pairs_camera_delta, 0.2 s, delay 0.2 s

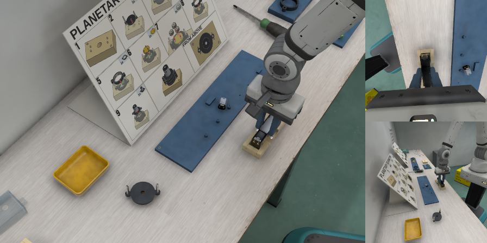R 186 10 1116, -3 58 81, -82 -48 31, 22. Base. Camera 955, 3 -59 -81

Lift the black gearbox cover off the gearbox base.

position x=-21 y=-11 z=-9 rotation rx=-0.7 ry=+6.4 rz=+8.8 grip=-22 | base forward=+0 left=+0 turn_left=+0.0
